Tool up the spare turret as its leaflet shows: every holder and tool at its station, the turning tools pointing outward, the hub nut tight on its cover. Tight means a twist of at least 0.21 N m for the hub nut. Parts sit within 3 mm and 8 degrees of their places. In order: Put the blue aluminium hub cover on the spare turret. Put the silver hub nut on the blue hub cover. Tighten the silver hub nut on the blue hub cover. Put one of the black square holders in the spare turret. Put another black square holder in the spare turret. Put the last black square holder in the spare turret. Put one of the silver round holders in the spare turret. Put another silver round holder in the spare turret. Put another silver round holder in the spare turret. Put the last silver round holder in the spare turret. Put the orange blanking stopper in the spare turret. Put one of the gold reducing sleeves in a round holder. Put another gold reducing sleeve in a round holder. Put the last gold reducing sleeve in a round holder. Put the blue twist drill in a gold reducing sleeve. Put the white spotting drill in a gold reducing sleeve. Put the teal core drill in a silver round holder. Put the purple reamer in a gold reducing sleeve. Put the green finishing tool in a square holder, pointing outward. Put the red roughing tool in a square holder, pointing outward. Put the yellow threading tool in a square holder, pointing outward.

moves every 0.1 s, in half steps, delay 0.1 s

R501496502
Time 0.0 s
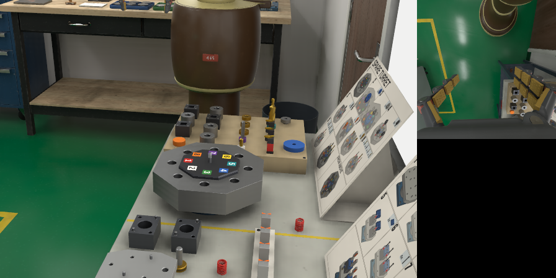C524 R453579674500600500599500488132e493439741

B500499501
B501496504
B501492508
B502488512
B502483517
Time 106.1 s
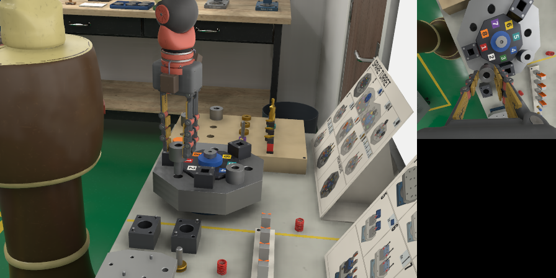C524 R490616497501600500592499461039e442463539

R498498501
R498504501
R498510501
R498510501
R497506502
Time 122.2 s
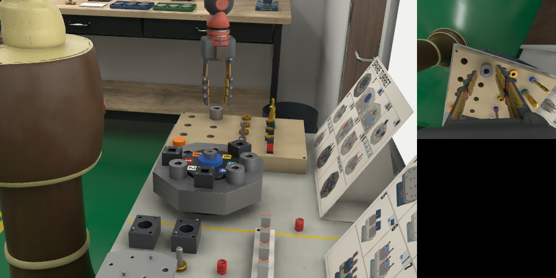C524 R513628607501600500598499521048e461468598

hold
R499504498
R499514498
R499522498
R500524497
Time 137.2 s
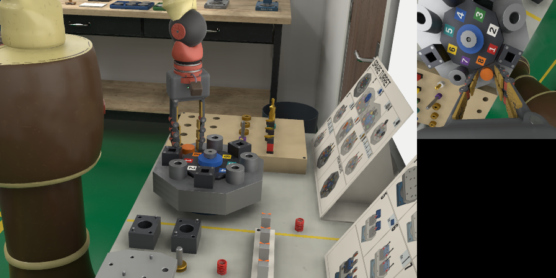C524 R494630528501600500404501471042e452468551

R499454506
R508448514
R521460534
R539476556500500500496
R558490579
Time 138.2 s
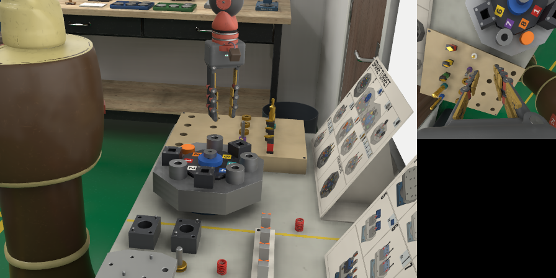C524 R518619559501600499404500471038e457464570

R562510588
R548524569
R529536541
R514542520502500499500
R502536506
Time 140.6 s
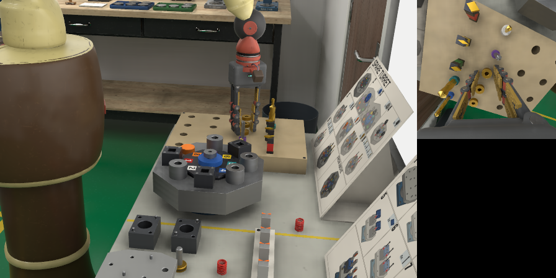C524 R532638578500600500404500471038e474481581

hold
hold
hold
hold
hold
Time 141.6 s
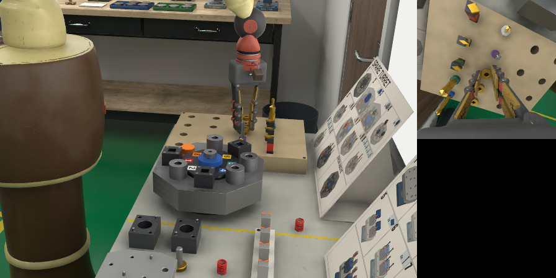C524 R532636578501600500404501471026e473479581

R497410495500500500500
R495414486
R492430464
R491450438
R488474406
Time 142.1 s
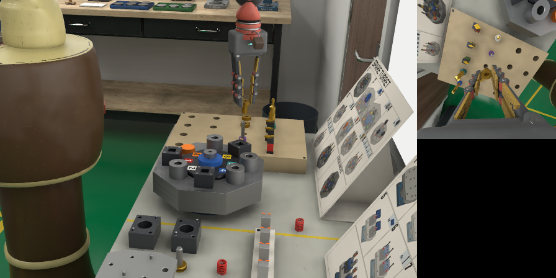C524 R531615574501600500404501471026e463466579

R484492387
R482498376
R482498373
R482496373
R480496375
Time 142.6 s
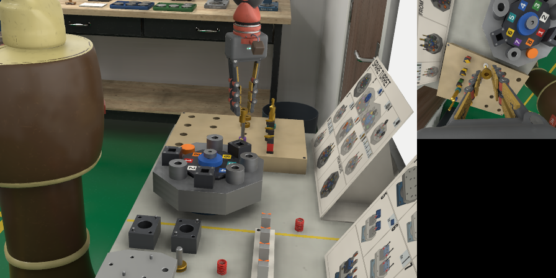C524 R528612544501600501404501471026e460465564

R482496376
R483496375
R482498376
R483498382
R486496400
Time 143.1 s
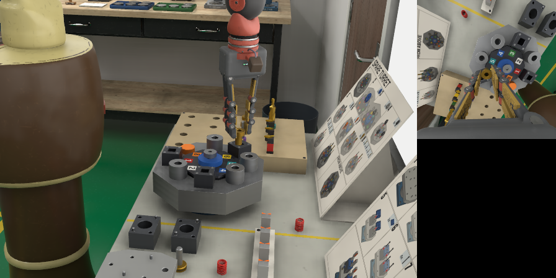C524 R523612510501600501404501471026e458469547

R488496423
R491500455
R496502481
R498504494
R497504500
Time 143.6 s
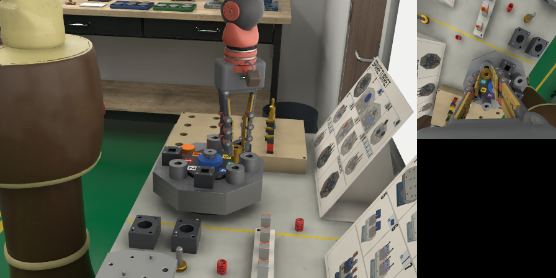C524 R521613492501600500404501471026e457473538

R498502501
hold
hold
hold
hold
R497496502
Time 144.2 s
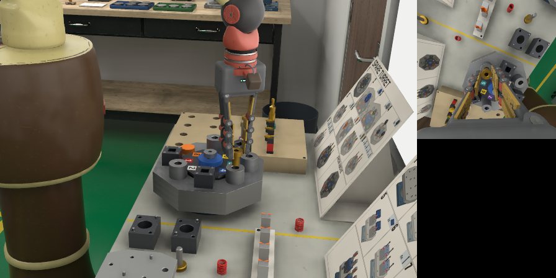C524 R521614492501600500404501471026e457474537

R495496503
hold
R497494502
hold
hold
R498500501
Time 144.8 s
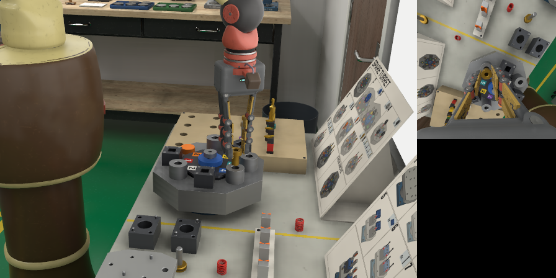C524 R521614492501600500404501471026e457473537

R498504501
R498510501
R497512502
R497508502
R497502502
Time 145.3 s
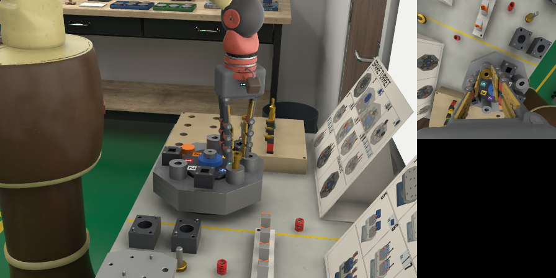C524 R521617492500600500404500471026e458475537

R497498502
hold
hold
R498508501
R498518501
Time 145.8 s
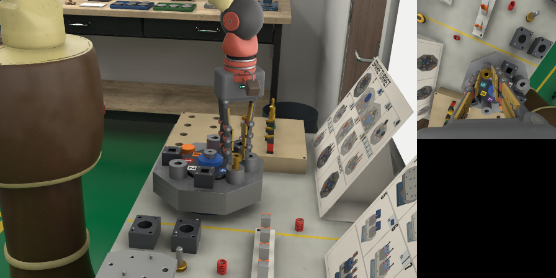C524 R521618492501600500404501471026e458475537

R498520501
R497514502502500499510
R497506502500500497509
hold
hold
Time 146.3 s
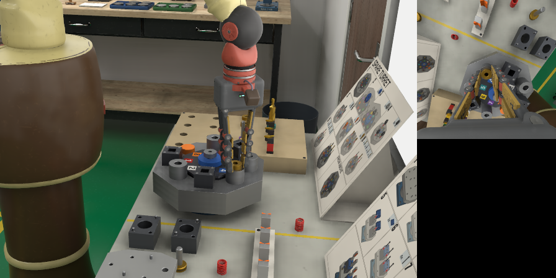C524 R521622492501600500404501471027e460478535

hold
hold
R496496501
R496484501
R497472502
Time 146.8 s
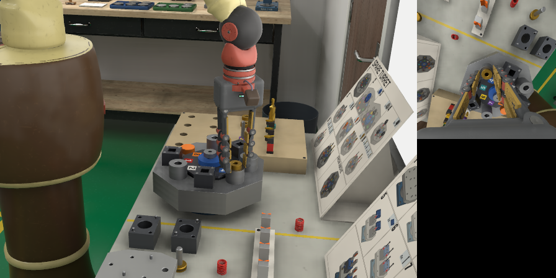C524 R521622492501600500404501471035e459478536

R500466507
R500470517
R503480539
R506490564501500502503
R508496595
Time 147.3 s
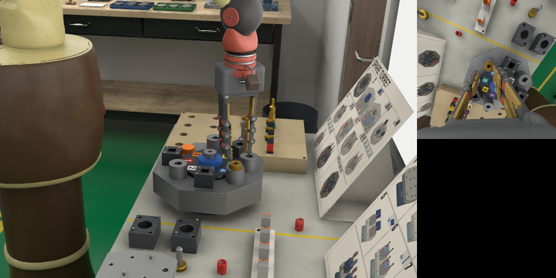C524 R522616500501600500404501471035e458473541

R512496614
R513494623
R512496626500500500500
R514496627
R514496627
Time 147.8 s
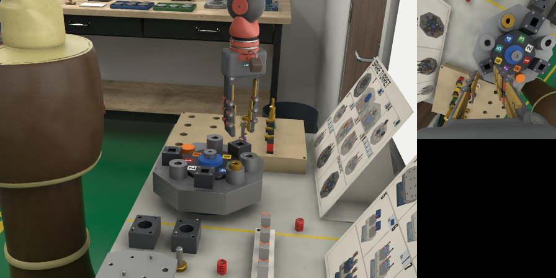C524 R526616529501600499404500471038e460469554

R514496627
R514496627
R512496628
R512498628
R515500626
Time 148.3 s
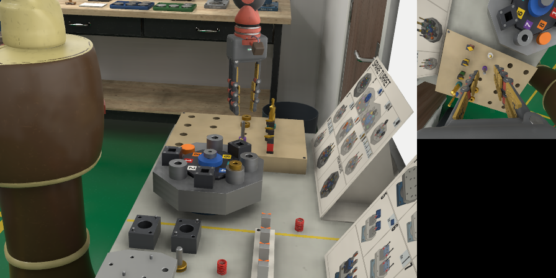C524 R530616563501600499404500471038e462466572

R513506620
R512520601
R508536577502500499500
R503548547
R503548522
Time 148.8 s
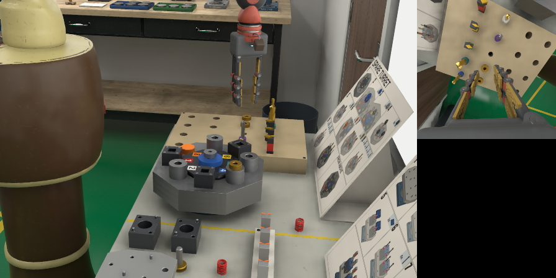C524 R533622590501600499404500471038e467470587

R502540506
R500526500
R498512497
R496502498
hold
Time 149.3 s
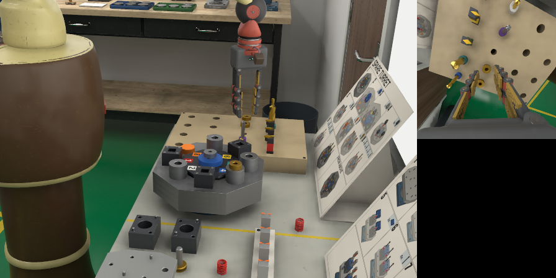C524 R534631592501600500404501471038e471476589

hold
hold
hold
R499498498
hold
R499498498
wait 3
R497504500
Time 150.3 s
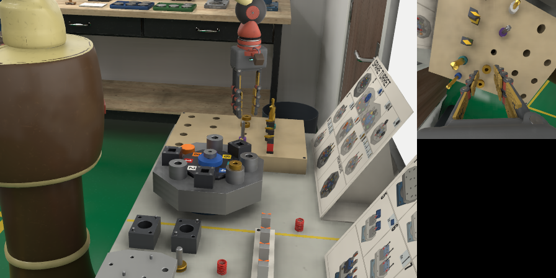C524 R534631592501600500404501471038e471477589

R497514500
R497524500
R499528498
R499524498
R497518500500500500478
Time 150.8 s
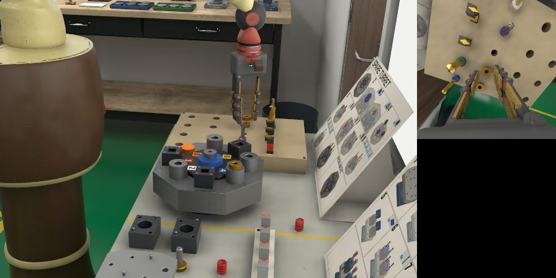C524 R534636592501600500404501471038e474480589

R500508500
hold
hold
hold
R497498500
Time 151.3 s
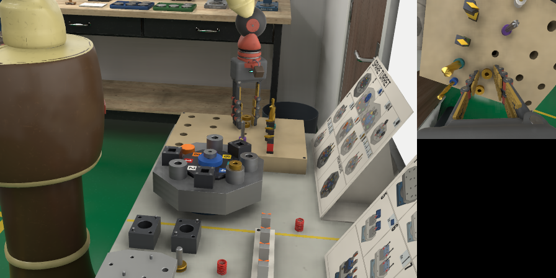C524 R534639592501600500404501471033e475482589

hold
hold
hold
R497482500
R497462500
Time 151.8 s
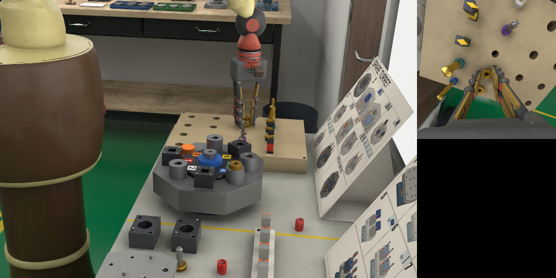C524 R534639591501600500404501471026e475482589

R498436501
R497418500
R494410495
R490412485
R482430464
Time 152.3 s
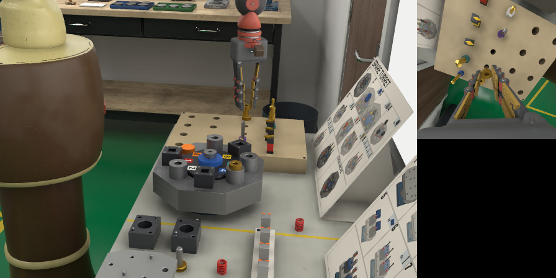C524 R534623591501600500404501471026e467471588

R472450439
R458474409
R449490389
R443498381
R444496378
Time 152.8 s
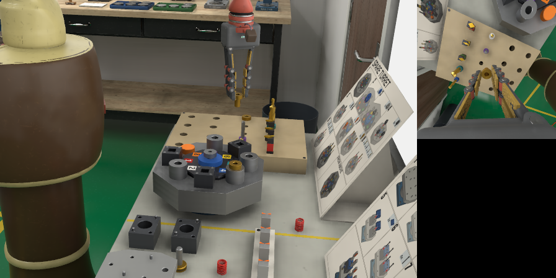C524 R525612573501600501404501471026e458462578

R442498379
R442498379
R442498379
R444496378
R442498379
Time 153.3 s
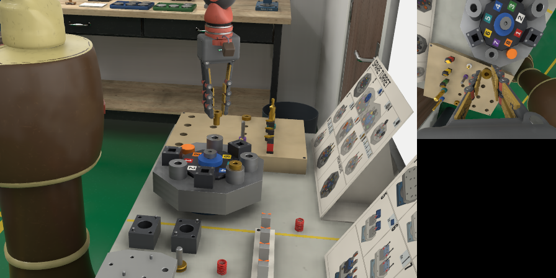C524 R510612540501600501404501471026e450459562

R442498379
R443498381
R447496386
R455496405
R466498426
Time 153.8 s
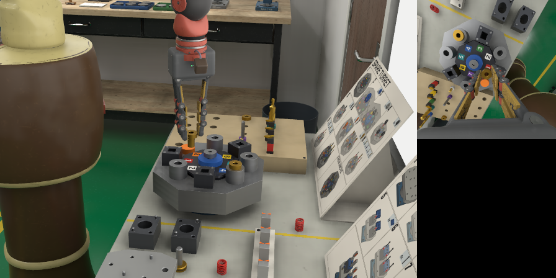C524 R495612508501600501404501471026e443460546

R476502456
R488504479
R495506493
R497506500
hold
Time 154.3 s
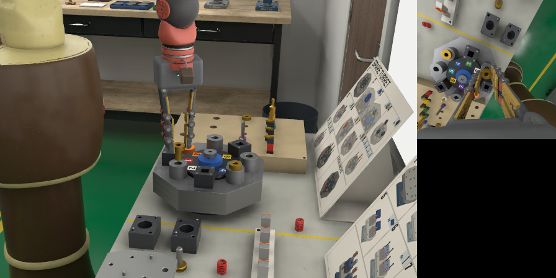C524 R490614496501600500404501471026e441462540

hold
hold
hold
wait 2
R498496504
hold
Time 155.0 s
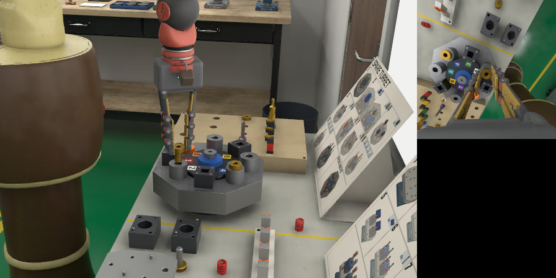C524 R490614496501600500404500471026e441463539

hold
hold
R497500502
R495504503
R495510503
R497512502
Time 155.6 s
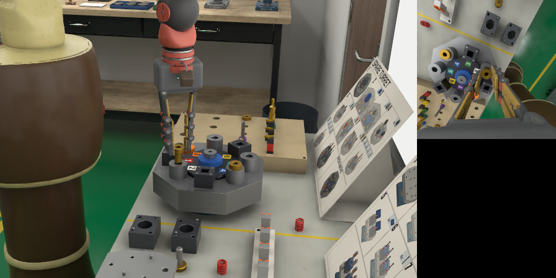C524 R490615497500600500404500471026e442463539

R498508501
R498502501
hold
hold
R498508501
R498518501
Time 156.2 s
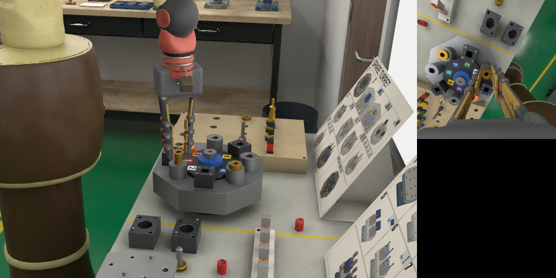C524 R490618497501600500404500471026e443464538

R498522501
R498516501500500497510
R497506502500500497509
hold
hold
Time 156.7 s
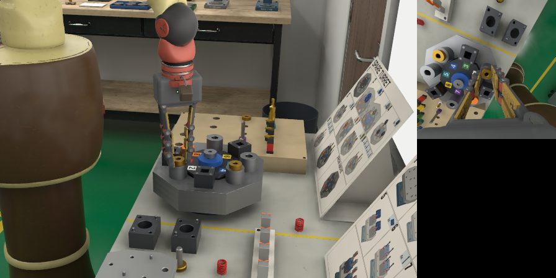C524 R490622497501600500404501471026e444467537

R498500501
hold
R496496501
R496486501
R497474502
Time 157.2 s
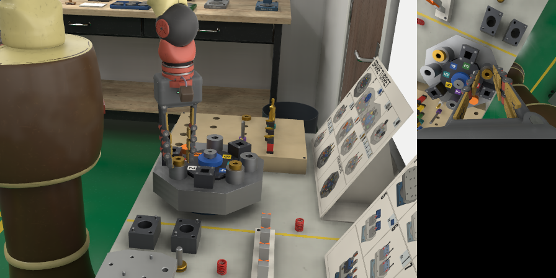C524 R490622497501600500404501471035e444467537

R500466507
R503468518
R512480538
R524490562500498500503
R535498588
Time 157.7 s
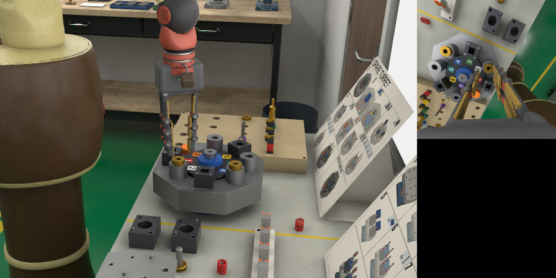C524 R492616501502600500404502471035e443463541

R543498609500500500500
R545496620
R547494623
R546496624
R547496623
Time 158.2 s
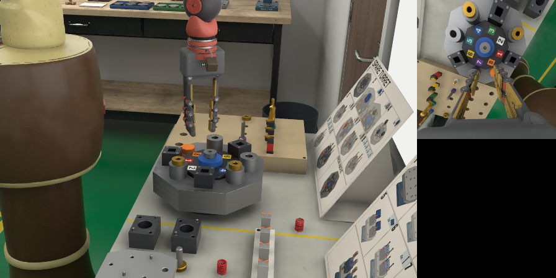C524 R504616529501600499405501470038e449461556

R547496623
R549496622
R547496623
R548498625
R550496624
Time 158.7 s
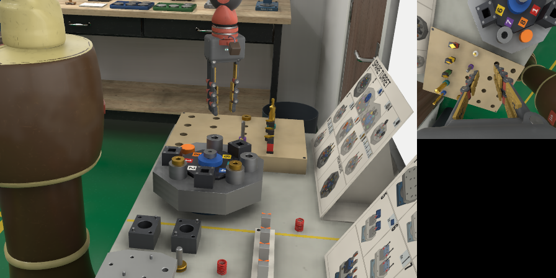C524 R517616562501600499405501470038e456462573

R549496622
R548500620
R544506615
R539520597
R531536576502500499500
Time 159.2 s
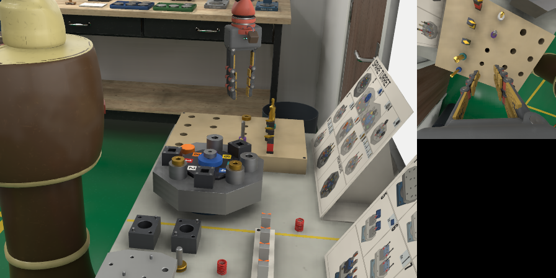C524 R531617594501600499405501470038e463466590

R519548545
R509550520
R501540504
R499526498
R499512496
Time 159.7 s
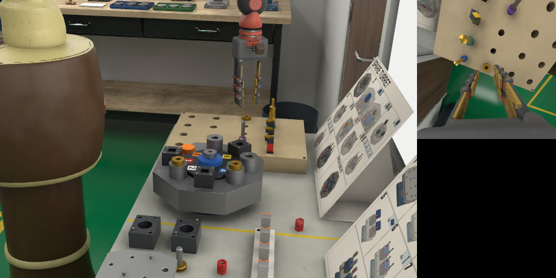C524 R536629606501600499405500470038e471476597

hold
hold
hold
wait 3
R498496497
hold
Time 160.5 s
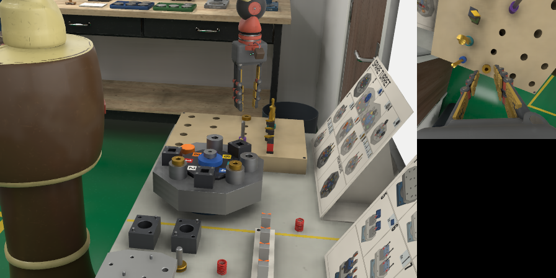C524 R536631606501600500405501470038e472477597

hold
hold
R499506498
R500514500
R499524498
R499530498
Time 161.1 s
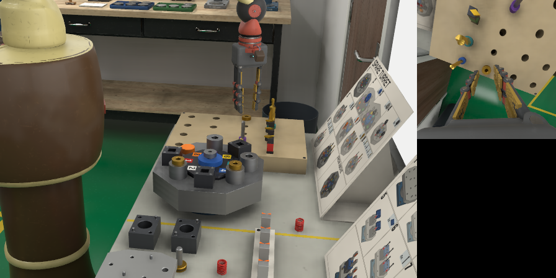C524 R536633605501600500405501470038e472479597

R499528498
R499518498500500500478
R497508500
R497502500
hold
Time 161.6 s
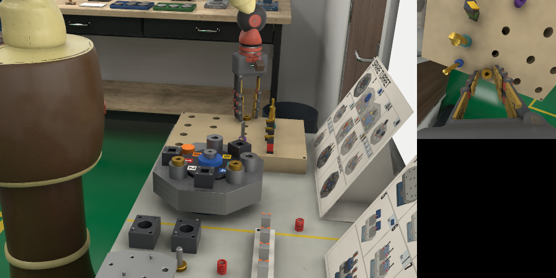C524 R536639605501600500405501470038e475483597

hold
hold
hold
hold
hold
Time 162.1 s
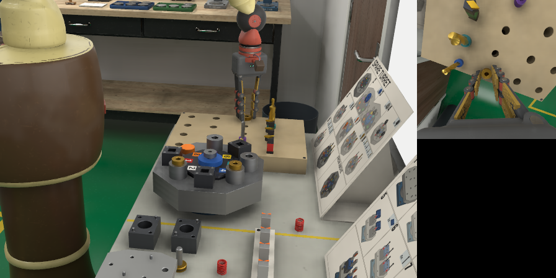C524 R536639605501600500405501470027e475484597

R499480498
R499462498
R499436498
R496418498
R495408493
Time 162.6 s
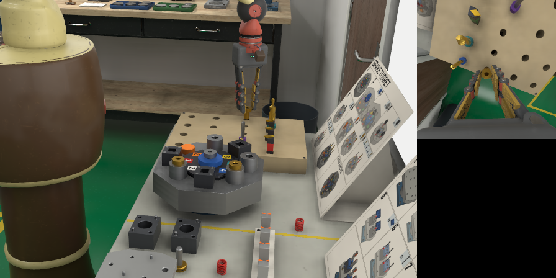C524 R536630605501600500405501470026e472479597

R493414483
R486432459
R476452434
R468474405
R460488384
